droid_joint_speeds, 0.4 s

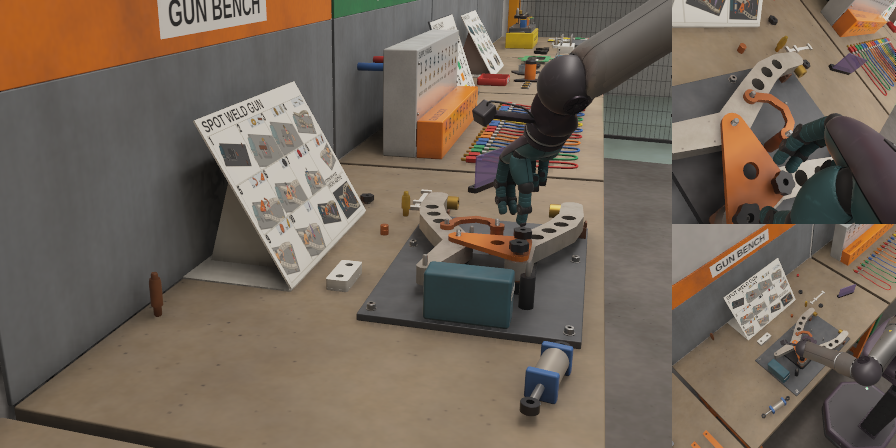R joints -91 78 -55 102 36 43 92, 400 228 128, 0 0 -100, 45 -89 0, 41, tips 15 19 124, 24 75 125, 7 75 126, -10 40 66, -21 39 59. Torso joints 904. Base. Camera 293 1368 487, 31 -90 -32, -95 -32 -1

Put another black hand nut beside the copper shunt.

[0.60, -0.29, 0.38, 0.41, -0.11, -1.18, -0.94, 0.57, 0.000, 0.000, 0.000, 0.000, 0.000, 0.000, 0.000, 0.000, 0.000, 0.000, 0.000, 0.000, 0.000, 0.000, 0.000, 0.000, 0.000, 0.000, 0.000]
